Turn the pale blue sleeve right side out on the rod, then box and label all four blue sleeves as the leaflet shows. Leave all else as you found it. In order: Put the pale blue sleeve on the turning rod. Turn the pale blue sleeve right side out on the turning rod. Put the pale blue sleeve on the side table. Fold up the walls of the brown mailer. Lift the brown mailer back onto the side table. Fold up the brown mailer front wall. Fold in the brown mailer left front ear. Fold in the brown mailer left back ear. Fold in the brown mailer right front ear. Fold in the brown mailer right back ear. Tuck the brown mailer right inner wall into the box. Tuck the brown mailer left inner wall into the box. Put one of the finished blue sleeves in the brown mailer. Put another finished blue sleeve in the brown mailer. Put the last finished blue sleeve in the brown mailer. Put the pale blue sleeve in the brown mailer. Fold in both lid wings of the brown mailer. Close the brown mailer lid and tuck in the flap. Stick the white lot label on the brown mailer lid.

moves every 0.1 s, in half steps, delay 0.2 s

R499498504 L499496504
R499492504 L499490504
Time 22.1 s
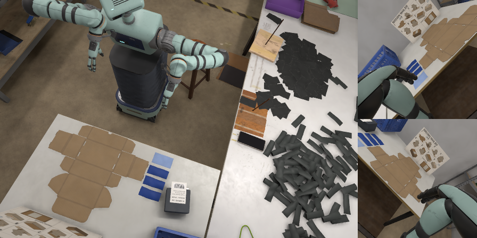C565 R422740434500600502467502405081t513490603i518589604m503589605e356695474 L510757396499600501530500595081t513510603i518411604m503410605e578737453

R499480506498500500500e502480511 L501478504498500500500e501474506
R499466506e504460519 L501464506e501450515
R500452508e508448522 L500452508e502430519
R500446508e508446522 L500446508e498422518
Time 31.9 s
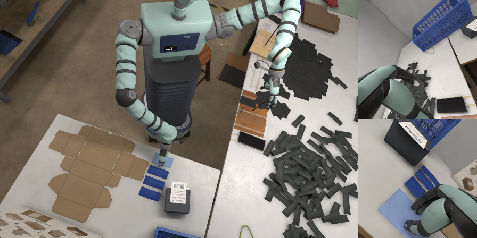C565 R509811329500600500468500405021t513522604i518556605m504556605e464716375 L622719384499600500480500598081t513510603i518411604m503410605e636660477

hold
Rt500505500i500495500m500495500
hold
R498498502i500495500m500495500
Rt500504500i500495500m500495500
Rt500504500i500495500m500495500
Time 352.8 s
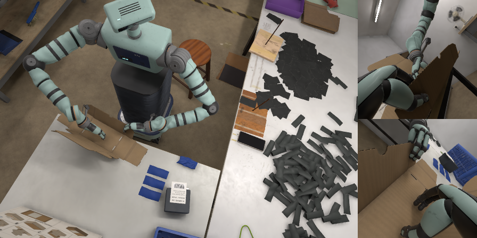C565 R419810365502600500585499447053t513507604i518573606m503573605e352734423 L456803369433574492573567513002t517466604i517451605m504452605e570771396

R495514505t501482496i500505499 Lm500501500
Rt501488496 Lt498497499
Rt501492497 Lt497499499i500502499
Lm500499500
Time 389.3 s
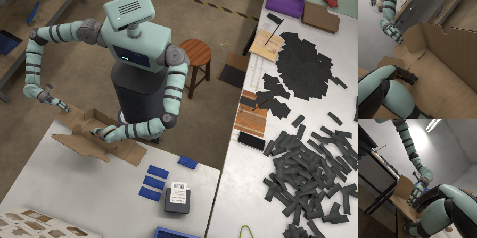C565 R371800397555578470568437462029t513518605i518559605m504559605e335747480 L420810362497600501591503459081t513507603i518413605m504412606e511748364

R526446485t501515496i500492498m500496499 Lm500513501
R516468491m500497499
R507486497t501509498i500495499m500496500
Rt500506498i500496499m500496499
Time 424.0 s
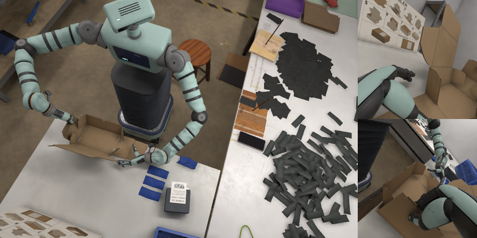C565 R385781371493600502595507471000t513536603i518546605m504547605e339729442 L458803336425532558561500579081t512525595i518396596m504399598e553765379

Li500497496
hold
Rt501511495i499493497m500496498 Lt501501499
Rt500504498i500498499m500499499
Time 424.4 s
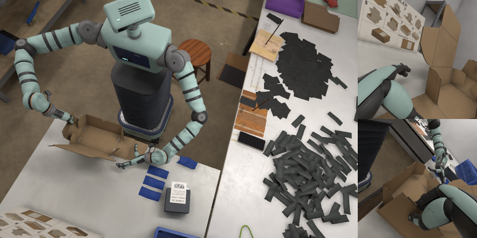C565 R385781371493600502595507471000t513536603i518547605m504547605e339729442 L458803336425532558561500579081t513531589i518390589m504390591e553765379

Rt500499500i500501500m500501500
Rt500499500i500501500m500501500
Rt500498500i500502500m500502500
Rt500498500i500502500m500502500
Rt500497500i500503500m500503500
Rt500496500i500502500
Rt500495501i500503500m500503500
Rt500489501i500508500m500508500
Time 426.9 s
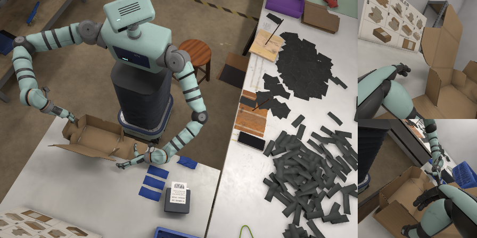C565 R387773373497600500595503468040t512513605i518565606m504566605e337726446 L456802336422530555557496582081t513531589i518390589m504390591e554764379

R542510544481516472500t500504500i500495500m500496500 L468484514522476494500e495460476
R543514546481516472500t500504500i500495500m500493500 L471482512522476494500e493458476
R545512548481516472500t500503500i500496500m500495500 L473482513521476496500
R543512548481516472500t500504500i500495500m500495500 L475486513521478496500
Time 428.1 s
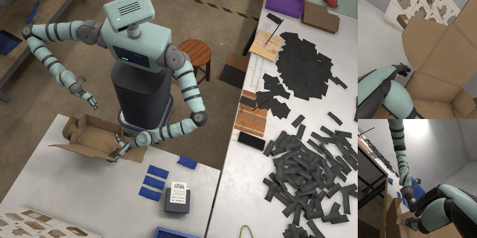C565 R419784393545576453559436452008t513528604i518549605m504550605e334745471 L437796343408521533524465590081t513531589i518390589m504390591e548752370

R567558494481516474500t500502500i500497500m500498500
R564552489484516478500t500503500i500496500m500496500
R547538479491510486500i500497501m500496501
R529526469495504493500t500503500i500497500m500495500
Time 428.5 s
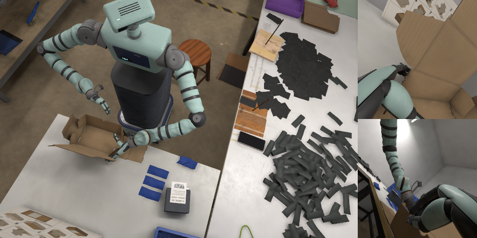C565 R434796391552559438538419455002t513532604i518545605m503548605e347774472 L436796344408521533524464590081t513531589i518390589m504390591e548752370

R516520463t500503501m500496500
R512516464t500504500
R507506479t500504498i499495498m500498499
R501500494t501511496i499491497m500496498
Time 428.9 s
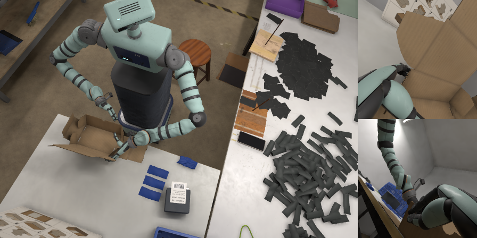C565 R440802384552554434533416457000t513534605i518543606m503542605e353780466 L436796343408521533524464590081t513531589i518390589m504390591e548752370

Rt502518492i499487494m501494497
R500496502t502518492i499487494m501494497
L502496502
R499494496 L500496508
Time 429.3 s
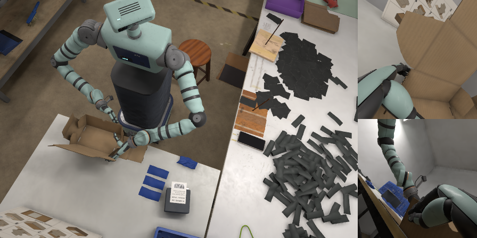C565 R441803382552554434533416457000t512536604i517542605m503540604e353781465 L436796344408521533524464590081t513531589i518390589m504390591e548752370

R500492492 L501496515e503512507
R500488490 L501496515498500502500e506518509
R498486489 L503496515e507516508
R496484489 L503496513496500501500e507516508
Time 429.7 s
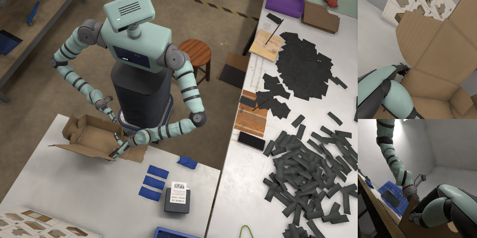C565 R440802380552554434533416457000t511536604i514542605m504540604e353780464 L436795345408521533524465590081t513531589i518390589m504390591e549754371

R495484487 L506498511494502501500e508516510
R495486487 L505498513495502503500
R496488489 L505496515495500503500
R496490489 L505496513496500501500i499501501
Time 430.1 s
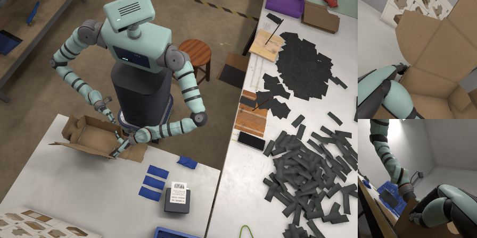C565 R439800377552554434533416457000t512536604i514542605m504540604e353780462 L437796348408521533525468591081t513531589i518390589m504390591e551757373

R496490489 L504496511496502501500
R496492489 L504498509495502503500
R496494489 L502498509
hold
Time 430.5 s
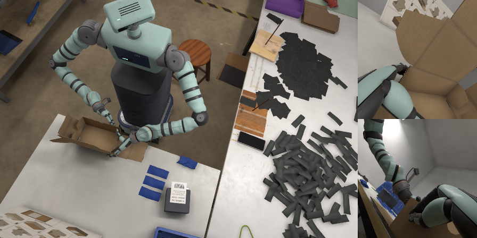C565 R439798375552554434533416457000t512536604i514542605m504540604e353779461 L438795350408521533526471592081t513531589i518389589m504390591e552759375

L501498504
hold
Lt499500500i500502502
L499496504498500500500m499500500e499508504
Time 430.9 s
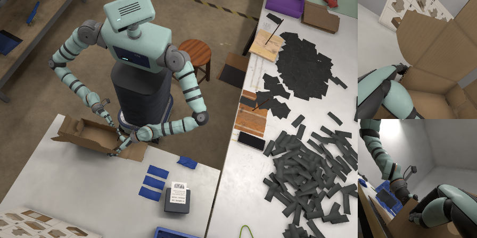C565 R438798373552554434533416457000t512536604i514542605m504539604e353779460 L438796351408521533527472592081t513531589i518389589m504389591e553760376

L499498504496500499500e499512506
R500498502 L499500504496500499500e499512506
R499500504 L499500504496500499500
R499500504 L499500504494498499500t499500499
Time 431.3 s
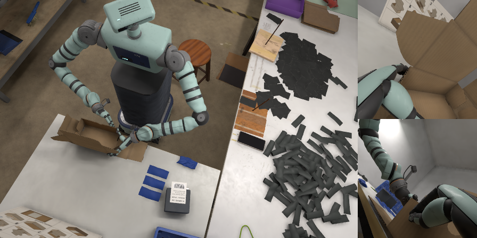C565 R438798373552554434533416457000t512536604i514542605m504539604e353779460 L438796351408522532526473593081t513531589i517390590m503389591e553762377

R500500502 L501500504494498501500
R500500502 L501500504496500501500t500500499i500501500
L501498504498500500500
hold
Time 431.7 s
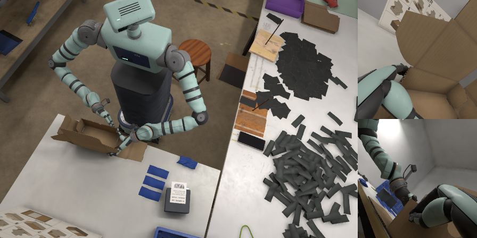C565 R438799374552554434533416457000t512536604i514542605m504539604e352779460 L438796351408523531526477594081t512531589i518390590m503389591e553765378

Lt501500500
hold
Li501500500
L500498502t499500501
L500500502
L502502502i499500500
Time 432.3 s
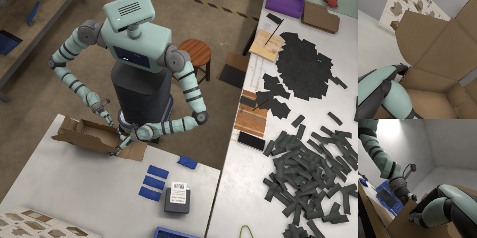C565 R438799374552554434533416457000t512536604i514542605m504539604e352779460 L438797351408524531525478594081t514531588i518390590m503389591e554765378

L502502502
L500502502
hold
Lt498500499
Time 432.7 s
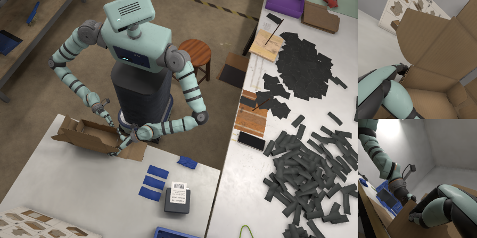C565 R438799374552554434533416457000t512536604i514542605m504539604e352779460 L438797351408524531525477594081t514531589i518390590m503389591e553765379

L502500502t497500499
hold
Lt496500500
hold
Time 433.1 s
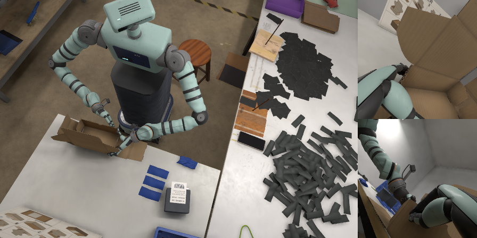C565 R438799374552554434533416457000t512536604i514542605m504539604e352779460 L438798351408524531525477594081t515532588i518390590m503389591e553765379

Lm501500500
Lt496500500
L500500502
Lt495499500
hold
Lm499500500
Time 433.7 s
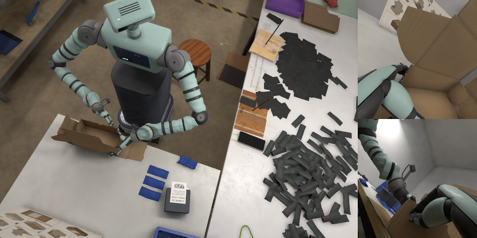C565 R438799374552554434533416457000t512536604i514542605m504539604e352779460 L438798351408524531525477594081t514532589i518390590m504389591e553765379

L502502500t494499501i500500501
hold
L500500502
Lt493499500
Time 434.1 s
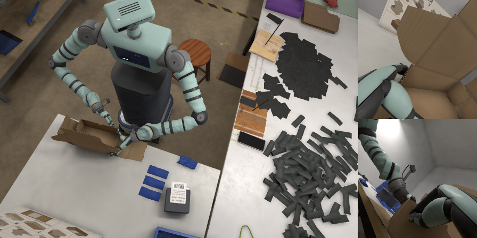C565 R438799374552554434533416457000t512536604i514542605m504539604e352779460 L438798351408524531525477594081t515531589i518390590m503389591e553765379

Lt493499500i500501500
Lt492499500
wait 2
L500496502
L500494500t492499500
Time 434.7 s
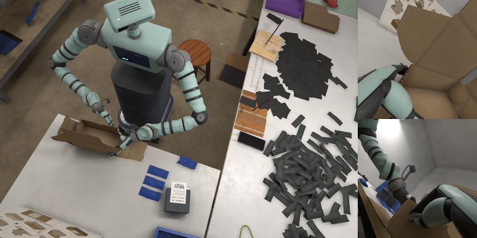C565 R438799374552554434533416457000t512536604i514542605m504539604e352779460 L438798351408524531525476594081t514531589i518390590m503389591e553765379

R504496499 Lt492499500
R509496494 L500496502
R512498492
R512498492 L500498502
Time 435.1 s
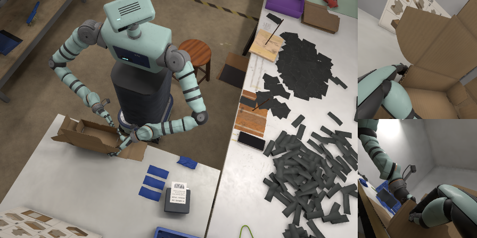C565 R438799373552554434533416457000t512536604i514542605m504539604e353779460 L438797351408524531525477594081t512531589i518390589m503389591e553765378

Lt494500500i500501501
hold
R502498498 Lt495500500
hold
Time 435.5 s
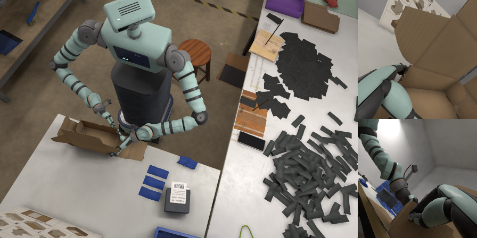C565 R440799373552554434533416457000t512536604i514542605m504538603e354780459 L438797351408524531525476594081t512531589i517389589m503389591e553765378

Lt494500500i501502502
hold
L499500504t495500500
Lt497500499
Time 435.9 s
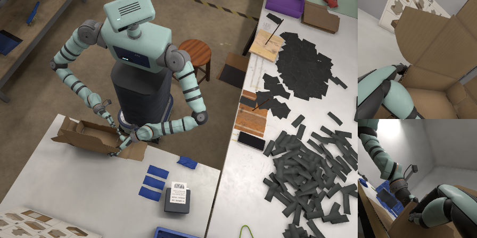C565 R440799373552554434533416457000t512536604i514542605m504538603e354780459 L438797351408524531525477594081t512532590i518389589m503389591e553765378

L500502502t498500499
Lt493499499i500502501
Li500502501
Lt491499500
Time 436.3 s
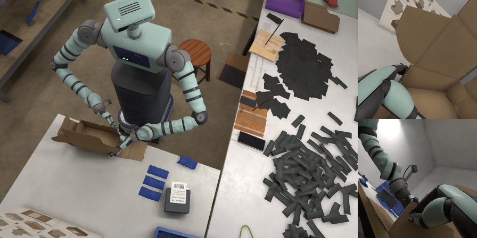C565 R440799372552554434533416457000t512536604i514542605m504538603e354780459 L438798351408524531525477594081t514532589i518390590m503389591e553765378

L499500504t492499500
hold
L499502504t491499500i499502501
Lt492499500
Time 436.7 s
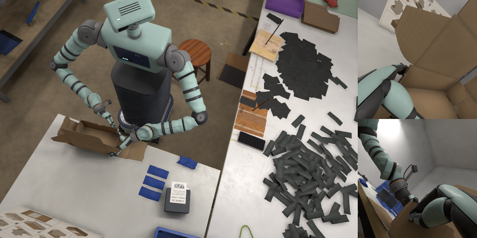C565 R440799372552554434533416457000t512536604i514542605m504538603e354780459 L438798351408524531525476594081t513532589i518390590m503389591e553765378

Lt491498500
Li499501501
hold
hold
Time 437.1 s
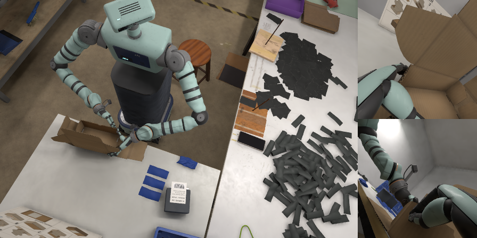C565 R440799373552554434533416457000t512536604i514542605m504538603e354780459 L438798351408524531525476594081t513531589i518390590m503389591e553765378

hold
hold
L500502502
hold
hold
Li499501501
L500504502
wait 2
R500496502 L500502502496500501500
R498492520
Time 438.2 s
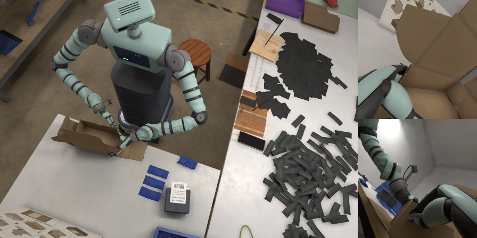C565 R440799373552554434533416457000t512536604i514542605m504538603e354780459 L438798351408524531525476594081t514531588i518390590m503389591e553765378

R494486540
R484476548503498503500t502512495i502490496m500500499 L499500504t492499500
R472470545507496508500t501504499i503497499m500504501 L499502504i500501501
R453458537514492513500t501494500i503506500m499510501e439414509 L500504502
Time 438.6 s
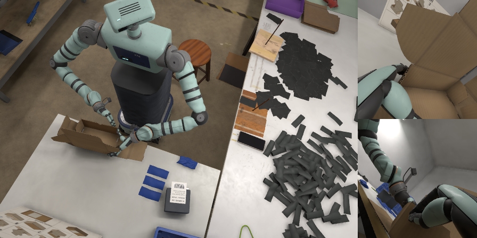C565 R439797378552555434533416457000t512536604i514542605m504539604e351778465 L438798351408524531525477594081t511531589i517390590m503389591e553765378

R441450528521488519500t501496501i501504500m499505501e424368490 Lt493499501
R433448525524486521500t500491501i500508500m499508501
R429448526524486523500t500496500i500503500m500503500
R428450523522486521500t500493500i500507500m500507500 L500504502
